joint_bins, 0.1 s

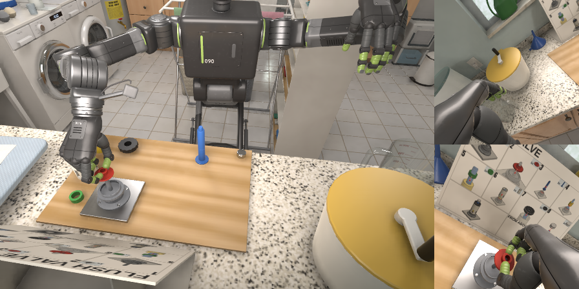R joints 93 43 -67 84 -120 79 -131, 646 -255 107, 2 10 -99, 99 -17 0, 6, tips 18 32 106, 18 61 108, 6 45 63, -10 43 56, -22 42 51. L joints 123 64 -65 106 -91 106 -139, 430 319 306, 0 0 -100, -100 0 0, 96, tips 15 12 123, 21 -106 124, 4 -106 125, -13 -107 122, -28 -104 102. Torso joints 205. Camera 1012 11 555, -73 -1 -68, -3 100 1

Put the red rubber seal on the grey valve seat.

124 129 127 130 126 124 130 0 128 128 128 128 128 128 128 128 128 128 128 128 128 128 128 128 128 128 128 128 128 128 255 128 128 128 128 128 128 128 128 128 128 128 128 128 128 128 128
